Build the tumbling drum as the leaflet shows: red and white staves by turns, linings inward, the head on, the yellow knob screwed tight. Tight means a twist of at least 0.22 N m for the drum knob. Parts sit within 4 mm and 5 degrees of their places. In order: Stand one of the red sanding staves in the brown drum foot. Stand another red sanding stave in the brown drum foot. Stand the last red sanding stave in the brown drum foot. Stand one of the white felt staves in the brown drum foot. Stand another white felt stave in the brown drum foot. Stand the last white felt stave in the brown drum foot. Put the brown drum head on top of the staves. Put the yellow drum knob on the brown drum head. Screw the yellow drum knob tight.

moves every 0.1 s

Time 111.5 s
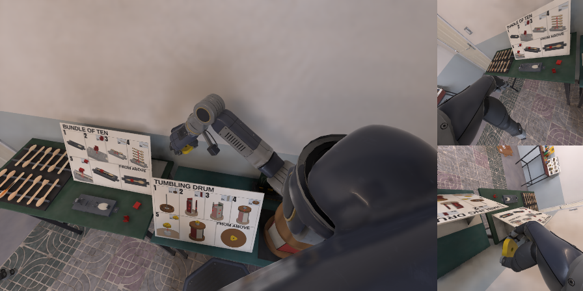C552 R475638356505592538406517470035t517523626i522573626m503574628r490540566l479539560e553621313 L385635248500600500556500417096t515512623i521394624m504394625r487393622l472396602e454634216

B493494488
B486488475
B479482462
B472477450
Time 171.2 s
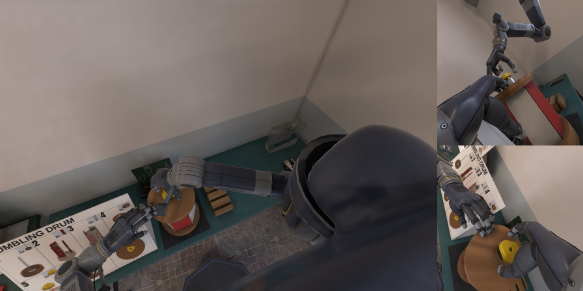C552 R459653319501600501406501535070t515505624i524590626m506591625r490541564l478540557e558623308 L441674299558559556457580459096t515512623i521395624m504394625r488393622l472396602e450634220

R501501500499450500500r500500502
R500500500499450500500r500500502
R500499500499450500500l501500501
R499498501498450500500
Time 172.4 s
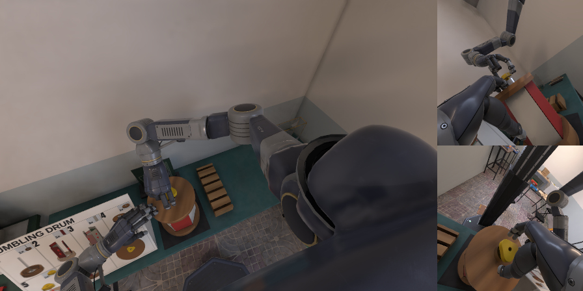C552 R460653319501600500539500408070t515505624i524590626m506590626r490540566l479539559e522589340 L441674299558559556457580459096t515512623i521395624m504393625r488393622l472396602e450633219

R500500500500450500500
R500499500500450500500 Li499515504
R500500499500453500500e469487490
R500500499500461500500 Li500514503m500509501
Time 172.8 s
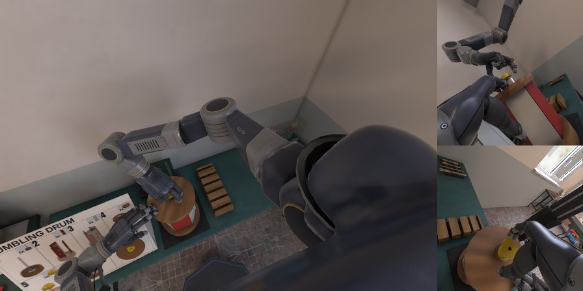C552 R460653319501600500591499458070t515505624i524590626m506590626r490540566l479539559e506582336 L441673299558559556457580459096t515512623i521395624m504393625r488393622l472396602e450634219

R501500500500471500500e485487496 Li500514503
R501500500500485500500
hold
Li500515504
hold
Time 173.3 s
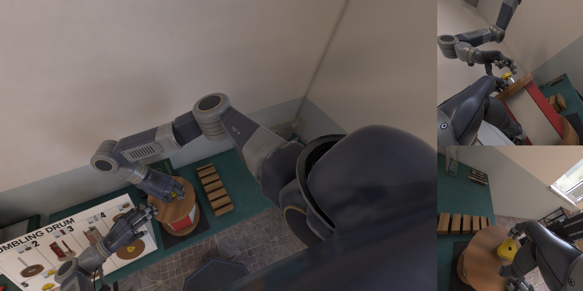C552 R460653319501600500597499476070t515505624i524590626m506590626r490540566l479539559e502579335 L441673299558559556457580459096t515512623i521395624m504393625r488393622l472396602e450634219

Rt500506500i500496500m500495500 Li500514503
Rt500513501i500489500m500488500
R501500500500501500500t500513500i500489500m500488500
Rt500511500i500489500m500488500
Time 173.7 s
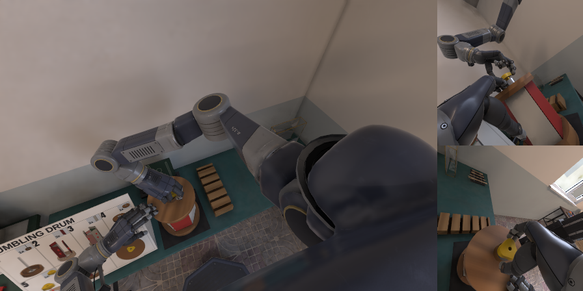C552 R460653319501600500597499476050t515515625i524581626m506580626r490540566l479539559e502579335 L441673299558559556457580459096t515512623i521395624m504393625r488393622l472396602e450634219

R501500500500502500500t500509500i500488500m500487500
R500500500500503500500t500509500i500494500m500487500 Lm501509501
R500500500501507501500t500502500i499501499m500487499
R500500500501518501500t501505499i498495499m500499499r500500499
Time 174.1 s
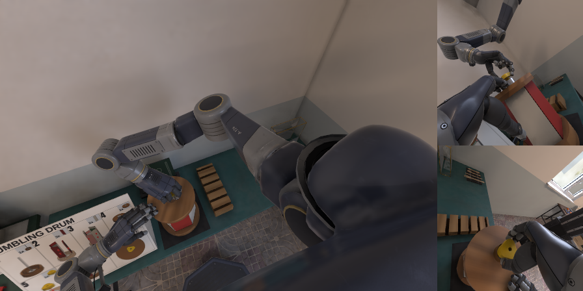C552 R460653319500600500595500470037t514520625i525576626m506568627r490540566l479539559e503580335 L441673299558559556457580459096t515512623i521395624m504394625r488393622l472396602e450634220

R500500501500530500500t502514496i498489498m500497497r500500497l500501498e512507505
R500500501500541500500t503524493i498484497m500493495l501500497
R500500500500549501500i498483497m500490496r500500497e532512511
R500500500500551501500t503523494i498481497m500488496r500500497l501501498
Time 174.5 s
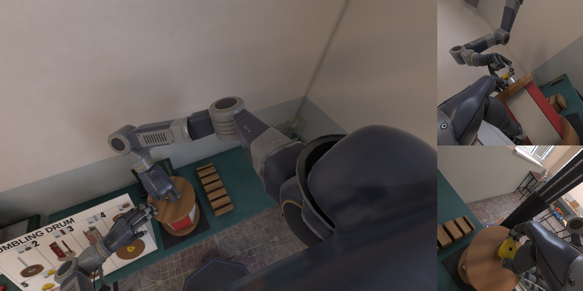C552 R460653319501600500562500421034t515523624i525576625m506569625r490540563l479539557e513584339 L441673299558559556457580459096t515512623i521395624m505394625r488393622l472396602e450633219

R500500500500551501500i498481496r500500497l501500498e544514509 Lm500509502
R500500500501551501500r500500497l500500498
R500500500501552500500r500500497l500500498e552515502
R500500501500552500500
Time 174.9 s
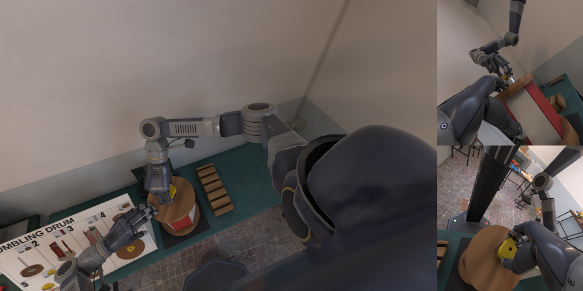C552 R460653319501600500488501401034t514523624i526575626m506568625r490540560l479539554e533590341 L441673299558559556457580459096t515512623i521395624m504393625r488393622l472396602e450634219

R500501501500550501500t504524493i497483496r500501497l500501498e551513493 Lm500509501
R500500501501545501500
R500500501501538501500
R500500501501526501500r499501499l500501499
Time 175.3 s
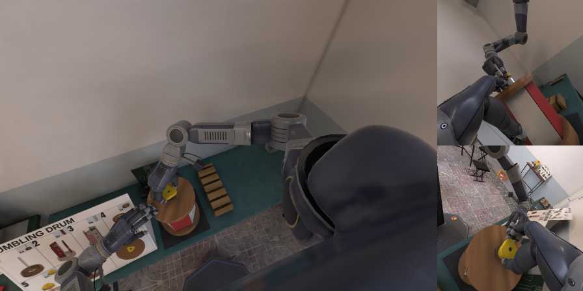C552 R459653319501600499428500431033t513523624i526575626m507568625r491541557l479540552e552596338 L441674299558559556457580459096t515512623i521395624m504394625r488393622l472396602e450634220

R500500501501516500500
R500500501501512500500e508499499
R500500501501510500500t507524493r500501499l500501499
R500500502501510500500
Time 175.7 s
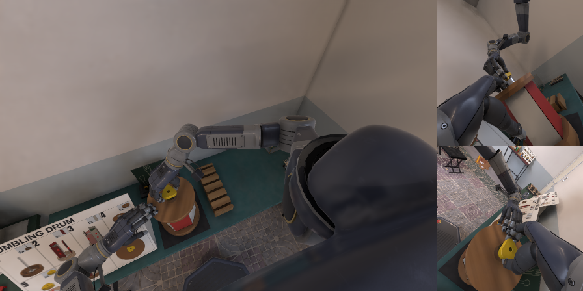C552 R459653319500600499415500447033t512523624i526574625m507568625r490542557l478541551e556596336 L441673299558559556457580459096t515512623i521395624m504394625r488393622l472396602e450634220

R500500502501513500500
R501500501501519500500
R501500502501523500500
R501500502501518500500t509524493i495483496r500501500
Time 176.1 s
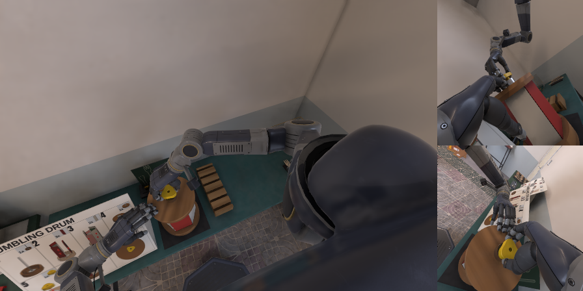C552 R460653319500600499404500471033t512523624i526574625m507569625r490542556l478542551e561598334 L441673299558559556457580459096t515512623i521395624m504394625r488393622l472396602e450634220

R501500502502511500500e504502497
R500500500500500500500 L500500500500500500500
hold
Rt511525493 Li499512503
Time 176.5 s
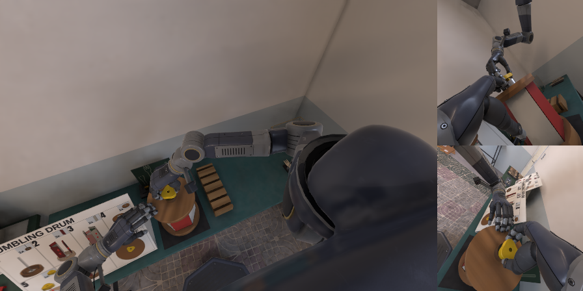C552 R459653318500600498403499476033t513523624i525574625m507568625r490543556l478542551e561598333 L441673300558558556457581460096t515512623i521398625m504397626r488393622l472396602e450633220

Lm500505501
Lm499504501
Rt509522494i497484497m499490497 Lm499503501
Rt504510498i498493499m500496499
Rt500499500i500501500m500501500 Lm500502500
Rt500498500i500502500m500502500 Lm500502500
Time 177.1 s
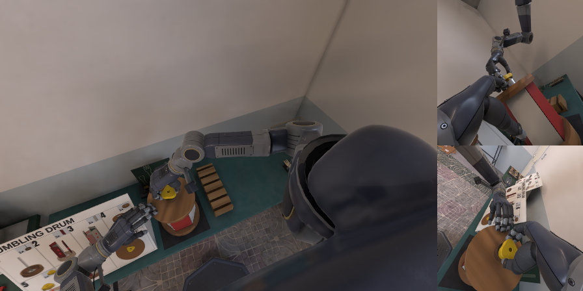C552 R459653319500600499403500475035t513522624i525575626m506569626r490543556l478542551e561598334 L441673299558559556457581460096t515512623i521398625m504396626r488393622l472396602e450633220

Rt500497500i500503500m500503500 Lm500501500
Rt500496500i500503500m500503500 Lm500501500
R500500499500500500500t501491500i499509500m500511500r500499502l500499501 Lm500501500
Rt501485500i499516499m500517500r500498506l501498505 Lm501500500
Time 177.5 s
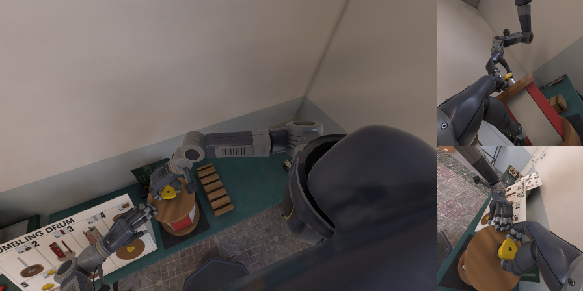C552 R459653319500600499403500476045t513517624i525580626m506574626r490543556l478542551e561598333 L441673299558559556457581460096t515512623i521398625m504396626r488393622l472396602e450633220

Ri499511499r500499504l500498504 Lm500499500
Rt501492500i499504499r500497504l501498504
Ri499498500r500498504l500499504
Lm500499500
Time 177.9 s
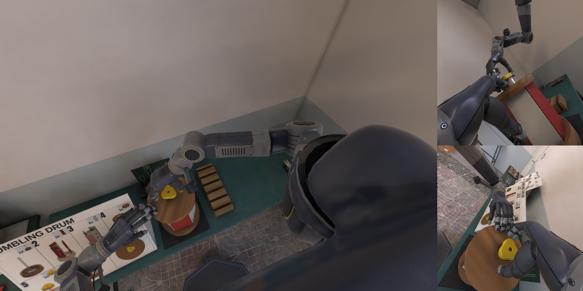C552 R459653319500600499403500476069t514505624i524590625m506589626r490540562l479539556e561598333 L441673299558559556457581460096t515512623i521398625m504395626r488393622l472396602e450633220

hold
Rr500500502l501500502
R500499499r500501501
Rr500501501
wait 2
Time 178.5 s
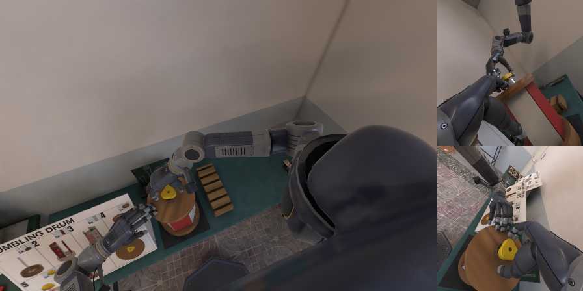C552 R459653319500600499403500476069t515504624i524589625m506589626r490540566l479539560e561598333 L441673299558559556457581460096t515512623i521398625m504394626r488393622l472396602e450633219

R500491499t500496500i500504500m500505500 L500495499
R501482499 L500486499498500501500
R504471499500499500500 L500480498494499505500
R510464500500498500500 L499476497490499510500i500498500
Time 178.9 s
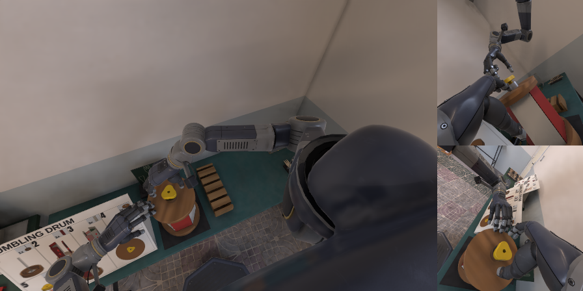C552 R461643318500600499403500475077t515501624i524593625m506593626r490540566l479539560e562595334 L441667299554566552453575454096t515512623i520408627m504394626r488393622l472396602e453634216

R525464501501495500500 L498478495484498515500i501489498
R539468502501493500500 L498484495480497519500i501487497
R545472503500492500500 L498487495478498521500
R544476503500491499500 L497488496478498521500
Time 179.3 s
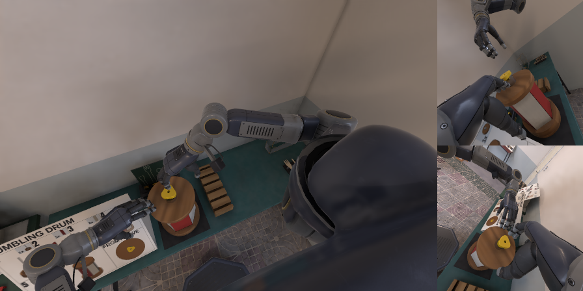C552 R477629320499600500406500465077t515501624i524593625m506593626r490540566l479539560e575588332 L438661296529591529437541434096t515512623i521395625m504394626r488393622l472396602e455634212

R533482502500493499500 L496490496478497521500
R520489501500496500500 L496491495480498519500
R509495500 L494490494489499511500i500499500
L492491492499500501500
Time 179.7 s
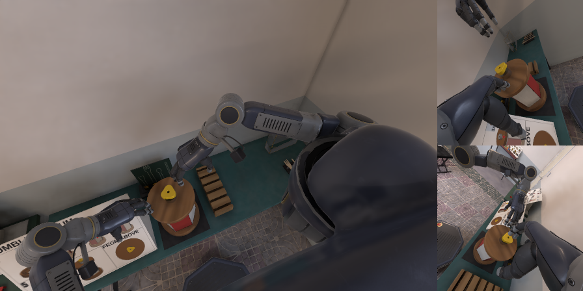C552 R485625321499600500408499460077t515501624i524593625m506593626r490540566l479539560e584586327 L435657293508599508433511426096t515512623i521395624m504394626r488393622l472396602e453634214

L490493489510501490500
L490493488518502482500
L489493488522502479500
L489494488523502478500
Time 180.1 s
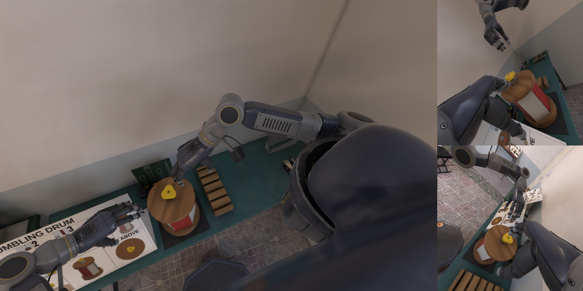C552 R485625321500600500408500460077t515501624i524593625m506593626r490540566l479539560e584586327 L432653290534588533439547436096t515512623i521396625m504394626r488393622l472396602e455634213

L490495489522502479500
L492495491520502481500
L494496493515502486500
L496498496509501492500
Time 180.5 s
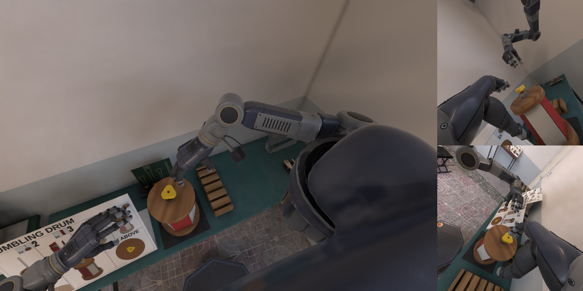C552 R485625321500600500408500460077t515501624i524593625m506593626r490540566l479539560e584586327 L429650287555565553454576455096t515512623i521396625m504394626r488393622l472396602e453634216

L499499498504500496500
hold
hold
hold
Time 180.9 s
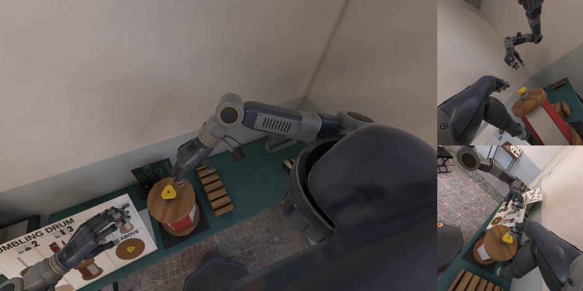C552 R485625321500600500408500460077t515501624i524593625m506593626r490540566l479539560e584586327 L429650287556562555456578456096t515512623i521396625m504394626r488393622l472396602e453634217

hold
hold
hold
hold
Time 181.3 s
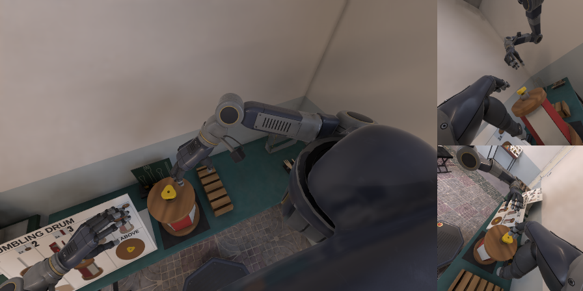C552 R485625321500600500408500460077t515501624i524593625m506593626r490540566l479539560e584586327 L429650287556563554455578456096t515512623i521396625m504394626r488393622l472396602e453634216

hold
